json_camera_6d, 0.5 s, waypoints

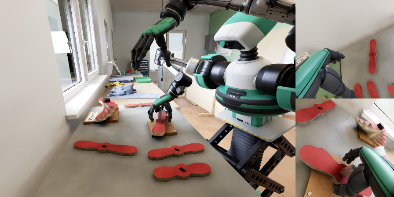R 65 104 720, 4 95 30, -99 -1 16, 69, tips 15 5 125, 23 89 125, 6 89 126, -10 41 63, -22 40 57. L 15 -110 465, 2 96 29, 92 -13 36, 96, tips 15 12 123, 21 -106 124, 4 -106 125, -13 -107 122, -28 -104 102. Base. Camera 362, -2 -96 -29
{"right": {"position": [0.065, 0.104, 0.720], "rotation": [-0.160, 0.304, -0.939, -0.986, -0.014, 0.163], "gripper": 0.069, "thumb": [0.015, 0.005, 0.125], "index": [0.023, 0.089, 0.125], "middle": [0.006, 0.089, 0.126], "ring": [-0.010, 0.041, 0.063], "little": [-0.022, 0.040, 0.057]}, "left": {"position": [0.015, -0.110, 0.465], "rotation": [-0.387, -0.260, 0.885, 0.922, -0.131, 0.364], "gripper": 0.096, "thumb": [0.015, 0.012, 0.123], "index": [0.021, -0.106, 0.124], "middle": [0.004, -0.106, 0.125], "ring": [-0.013, -0.107, 0.122], "little": [-0.028, -0.104, 0.102]}, "base": [0.000, 0.000, 0.000]}

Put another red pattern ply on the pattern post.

{"right": {"position": [0.050, 0.024, 0.687], "rotation": [0.160, 0.298, -0.941, -0.987, 0.079, -0.143], "gripper": 0.070, "thumb": [0.015, 0.004, 0.125], "index": [0.023, 0.089, 0.125], "middle": [0.006, 0.089, 0.126], "ring": [-0.010, 0.041, 0.066], "little": [-0.021, 0.039, 0.060]}, "left": {"position": [0.015, -0.110, 0.465], "rotation": [-0.386, -0.260, 0.885, 0.922, -0.131, 0.364], "gripper": 0.096, "thumb": [0.015, 0.012, 0.123], "index": [0.021, -0.106, 0.124], "middle": [0.004, -0.106, 0.125], "ring": [-0.013, -0.107, 0.122], "little": [-0.028, -0.104, 0.102]}, "base": [0.000, 0.000, 0.000]}
